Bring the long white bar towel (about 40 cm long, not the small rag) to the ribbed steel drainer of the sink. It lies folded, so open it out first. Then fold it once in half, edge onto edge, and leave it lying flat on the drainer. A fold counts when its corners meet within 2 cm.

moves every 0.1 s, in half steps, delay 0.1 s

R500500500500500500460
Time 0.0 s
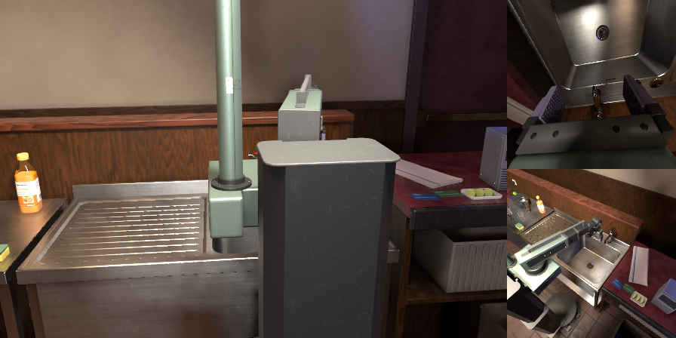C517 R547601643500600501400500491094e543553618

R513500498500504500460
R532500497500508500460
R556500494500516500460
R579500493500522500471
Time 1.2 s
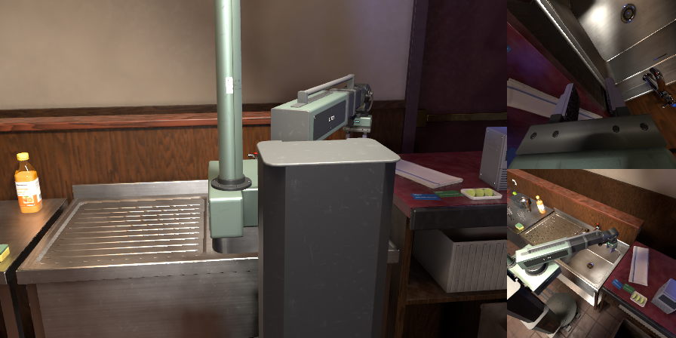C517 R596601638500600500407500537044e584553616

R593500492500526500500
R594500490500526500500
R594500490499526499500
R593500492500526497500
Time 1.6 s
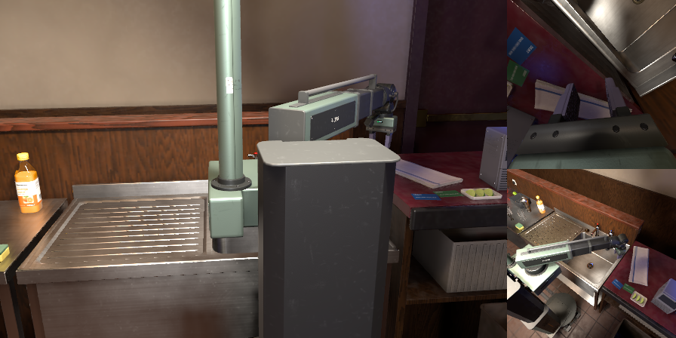C517 R617601636499600500417499555044e602553615

R592500491500524497500
R592500491500524500500
R593500492500526500500
R593500492499526499500
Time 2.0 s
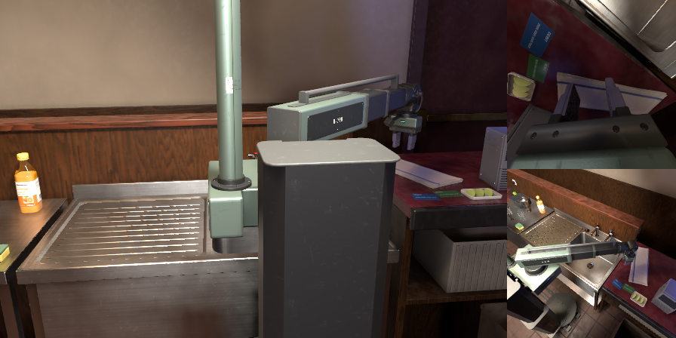C517 R635601634499600500427499569044e616553615

R592500491499526499500
R593500489500526500500
R594500490501526499500
R593500492500524497500
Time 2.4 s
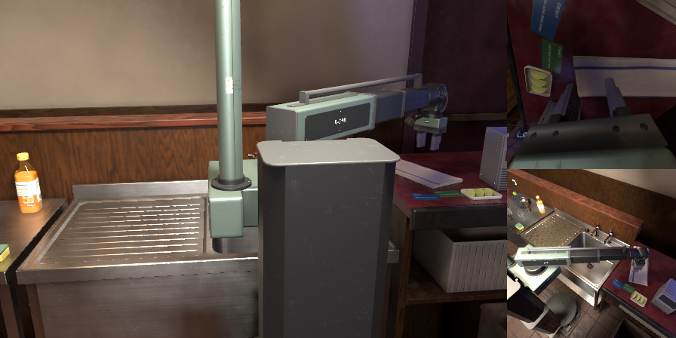C517 R659601631500600500445499584044e640553614

R579500493499522499500
R559500494500516500500
R535500497500510500500
R513500498
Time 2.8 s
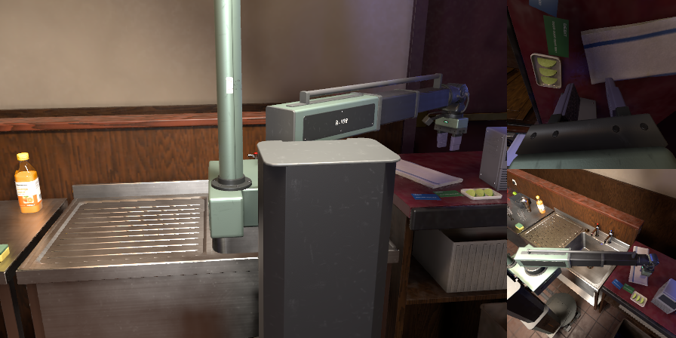C517 R672601630499600500456500590044e653553614

hold
R500500500
hold
R500506500
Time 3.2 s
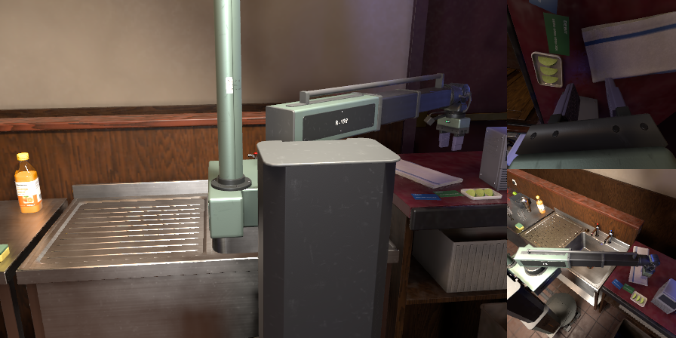C517 R673601630500600500457500590044e653553614

R500518500e499518499
R500532500e499532499
R500546500e499540499
R500556500e499544499
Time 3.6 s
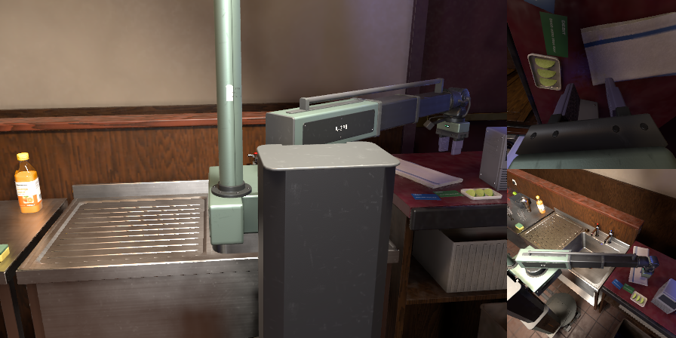C517 R673608630500600500456500590044e653559614

R500556500e499544499
R500556500e499542499
R500556500e499542499
R500552500e499542499
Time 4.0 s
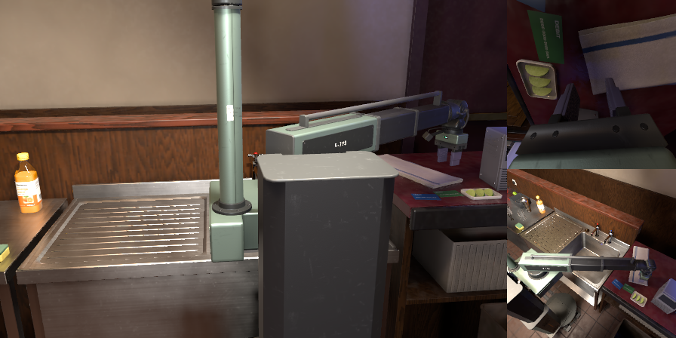C517 R673618630500600500456500590044e653569614

R500544500e500542500
R500526500e500526500
hold
hold
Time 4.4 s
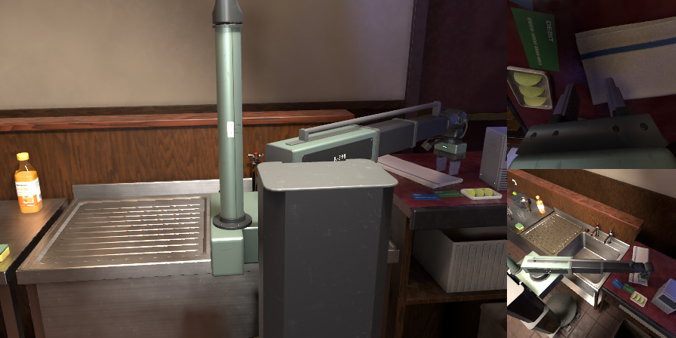C517 R673624630500600500456500590044e653575614

R499498507
R498500511501500499500
R498500509
hold
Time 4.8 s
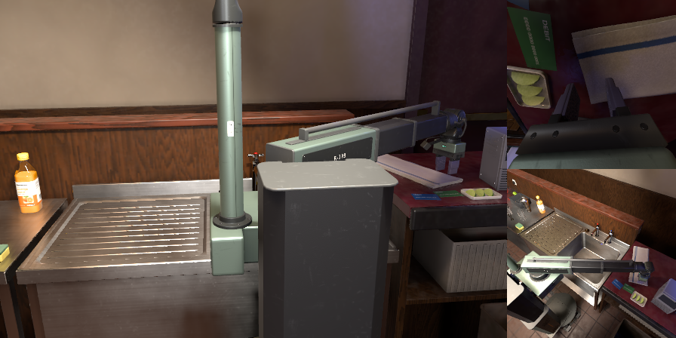C517 R672623632500600500456500590044e653575615

hold
R500502500
R500510500e500510500
R500526500e500526500
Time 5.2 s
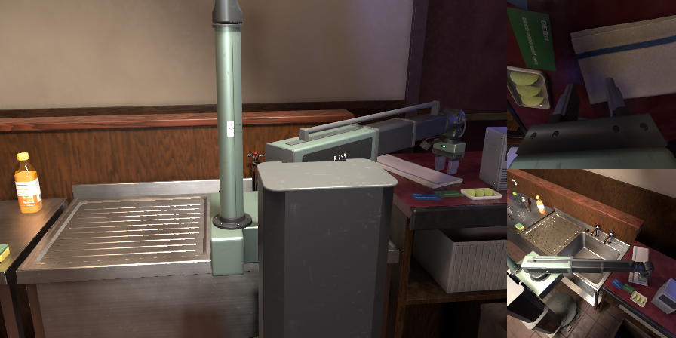C517 R672624632500600500456500590044e653576615

R500540500e500538500
R500544500e500544500
R500536500e500536500
R500520500e500520500
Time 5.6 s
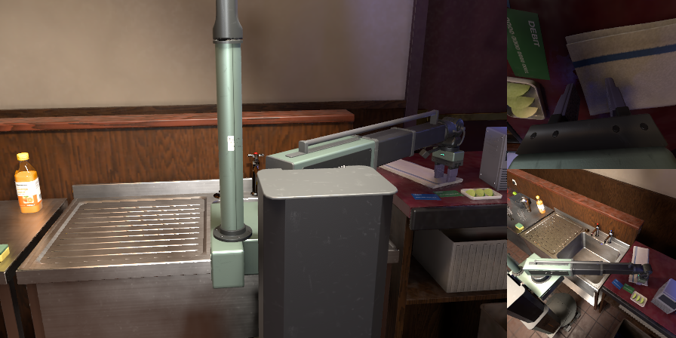C517 R672633632500600500456500590044e653584615

hold
hold
hold
hold
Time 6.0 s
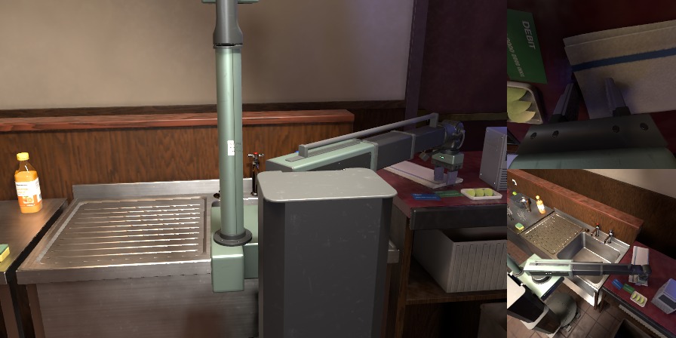C517 R672634632500600500456500590044e653585615

hold
R500502500
R500504500
hold
